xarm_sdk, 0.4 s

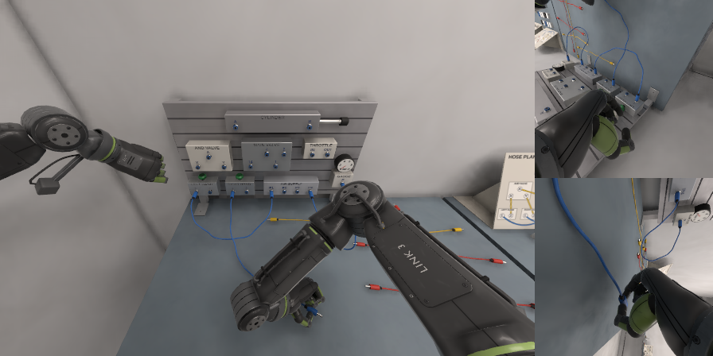R 270 -124 882, -34 -62 -70, 88 -47 0, 5, tips 17 31 106, 19 55 108, 7 45 63, -11 43 56, -22 42 51. L 531 339 1144, 73 30 -61, 6 87 50, 13, tips 17 -27 107, 17 -67 108, 6 -43 74, -10 -41 66, -21 -39 60. Base. Head 0 37. Camera 110 3 1444, 80 0 -61, 0 -100 0
right.set_servo_cartesian([269.8, -124.5, 882.1, -179.6, 45.2, 62.2])
right.set_gripper_position(40)
right.move_thumb(17.5, 30.7, 106.2)
right.move_index(18.7, 55.4, 107.7)
right.move_middle(6.5, 45.0, 63.4)
right.move_ring(-10.5, 42.9, 56.4)
right.move_little(-21.8, 41.7, 51.5)
left.set_servo_cartesian([530.9, 338.7, 1143.6, 141.0, 37.8, 149.4])
left.set_gripper_position(115)
left.move_thumb(17.2, -27.1, 106.6)
left.move_index(17.4, -66.8, 107.7)
left.move_middle(6.5, -43.4, 74.4)
left.move_ring(-10.3, -40.5, 65.8)
left.move_little(-21.4, -39.1, 59.6)
base.move(0.0, 0.0, 0.0)
head.move(0.0, 37.1)

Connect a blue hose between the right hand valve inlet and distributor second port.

right.set_servo_cartesian([306.7, -137.0, 892.4, -179.6, 45.3, 75.2])
right.set_gripper_position(8)
right.move_thumb(17.1, 32.2, 104.9)
right.move_index(19.4, 51.0, 105.4)
right.move_middle(6.5, 45.1, 63.3)
right.move_ring(-10.7, 43.2, 56.3)
right.move_little(-21.4, 41.7, 51.4)
left.set_servo_cartesian([530.7, 339.0, 1143.6, 141.0, 37.8, 149.4])
left.set_gripper_position(117)
left.move_thumb(17.4, -26.7, 106.2)
left.move_index(16.9, -66.8, 107.8)
left.move_middle(6.5, -43.5, 74.6)
left.move_ring(-10.4, -40.2, 65.3)
left.move_little(-21.2, -39.1, 59.7)
base.move(-0.1, -0.1, 0.0)
